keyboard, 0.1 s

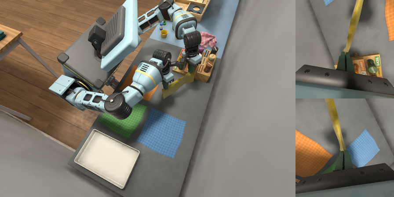R 75 734 439, 14 97 -21, 55 -26 -80, 2. L 235 730 549, 15 97 -21, -54 26 80, 2. Base. Camera 927, -4 89 45, 100 4 0

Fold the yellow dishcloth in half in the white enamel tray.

R> x2 L> x2 B 0 -1 -1.0
